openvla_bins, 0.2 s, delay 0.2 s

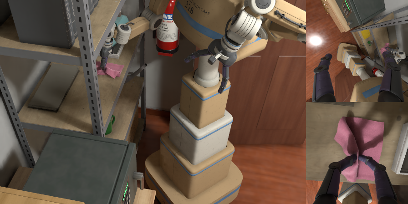R -253 -181 1905, -18 68 71, 17 -69 70, 2, tips 0 -7 147, 0 11 147. L 169 -90 1212, -38 53 76, -72 -68 12, 126, tips 0 75 146, 0 -74 147. Camera 2200, 1 -71 -70

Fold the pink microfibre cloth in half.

129 125 131 128 128 128 0 128 128 128 128 128 128 128 128 128 128 128 128 255 128 128 128 128 128 128
